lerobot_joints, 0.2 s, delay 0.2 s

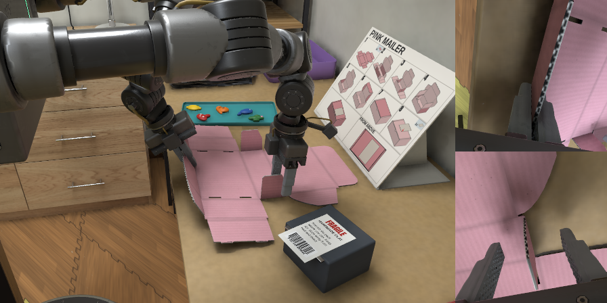R joints 92 -2 -119 59 -67 20 -25, 598 -71 51, -7 0 -100, -3 -100 0, 62. L joints 95 -7 -128 125 -72 -38 131, 417 69 39, 44 -2 -90, 90 -4 44, 3. Torso joints 713. Base. Camera 306 -772 585, 20 83 -52, 97 -24 0
{"right_j1.pos": 92.0, "right_j2.pos": -1.5, "right_j3.pos": -119.0, "right_j4.pos": 58.7, "right_j5.pos": -67.5, "right_j6.pos": 19.8, "right_j7.pos": -25.4, "right_grip.pos": 57, "left_j1.pos": 95.3, "left_j2.pos": -6.6, "left_j3.pos": -127.5, "left_j4.pos": 125.3, "left_j5.pos": -72.2, "left_j6.pos": -37.6, "left_j7.pos": 130.6, "left_grip.pos": 2, "t1.pos": 713.4, "forward.pos": 0.0, "left.pos": 0.0, "turn_left.pos": 0.0}

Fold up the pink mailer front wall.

{"right_j1.pos": 91.7, "right_j2.pos": 3.4, "right_j3.pos": -114.6, "right_j4.pos": 74.2, "right_j5.pos": -67.3, "right_j6.pos": 10.1, "right_j7.pos": -16.1, "right_grip.pos": 57, "left_j1.pos": 94.9, "left_j2.pos": -1.2, "left_j3.pos": -124.3, "left_j4.pos": 121.7, "left_j5.pos": -67.2, "left_j6.pos": -30.2, "left_j7.pos": 119.2, "left_grip.pos": 3, "t1.pos": 713.3, "forward.pos": 0.1, "left.pos": 0.0, "turn_left.pos": 0.0}
